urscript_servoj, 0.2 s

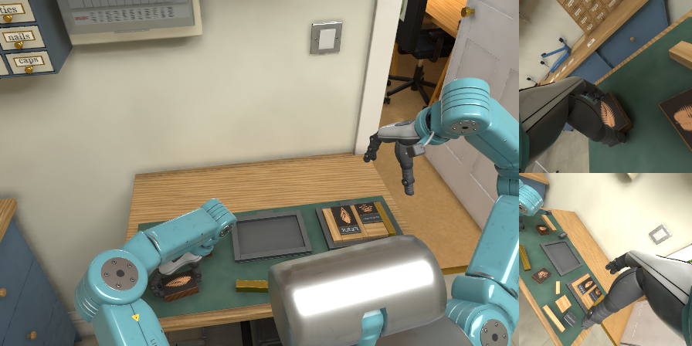R joints 149 57 -68 111 105 -115 58, 386 -270 1213, 0 0 -100, 100 0 0, 96, tips 15 -12 123, 21 106 124, 4 106 125. L joints 129 12 -119 87 98 -101 148, 557 153 910, 0 0 -100, -12 -99 0, 74, tips 16 -3 125, 21 -92 126, 4 -93 125. Torso joints 179. Camera -67 227 1729, 70 -33 -63, -45 -89 -3
servoj([2.6056, 1.0020, -1.1787, 1.9359, 1.8413, -2.0116, 1.0096]) # right
rq_move(0) # right
set_thumb([0.015, -0.012, 0.123]) # right
set_index([0.021, 0.106, 0.124]) # right
set_middle([0.004, 0.106, 0.125]) # right
servoj([2.2563, 0.2043, -2.0849, 1.5104, 1.7038, -1.7657, 2.5864]) # left
rq_move(57) # left
set_thumb([0.016, -0.003, 0.125]) # left
set_index([0.021, -0.092, 0.126]) # left
set_middle([0.004, -0.093, 0.125]) # left
set_torso([0.179])

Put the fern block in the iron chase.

rq_move(97) # left
set_thumb([0.016, -0.022, 0.125]) # left
set_index([0.021, -0.082, 0.127]) # left
set_middle([0.004, -0.085, 0.124]) # left
